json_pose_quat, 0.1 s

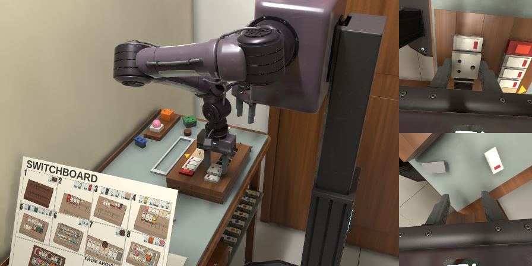R 255 -272 116, 0 0 -100, 86 -52 0, 53. L 247 26 93, 0 0 -100, 100 1 0, 44. Base. Camera -171 1081 935, 35 -77 -53, -91 -40 -1
{"right": {"position": [0.255, -0.272, 0.116], "rotation": [0.002, -0.871, -0.491, 0.002], "gripper": 0.053}, "left": {"position": [0.247, 0.026, 0.093], "rotation": [0.002, -0.702, -0.712, 0.001], "gripper": 0.044}, "base": [0.000, 0.000, 0.000]}

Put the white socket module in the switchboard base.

{"left": {"position": [0.247, 0.026, 0.092], "rotation": [0.002, -0.702, -0.712, 0.002], "gripper": 0.035}}
